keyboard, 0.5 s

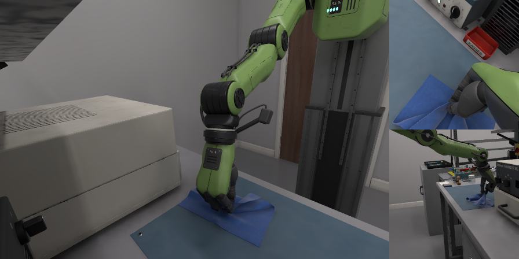R 55 287 335, 24 95 22, -51 32 -80, 0, tips 13 39 125, 17 51 126, 6 45 65, -10 42 57. Camera 1182, -2 32 95, 100 7 0

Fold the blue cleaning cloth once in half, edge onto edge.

> f1 e2 l1
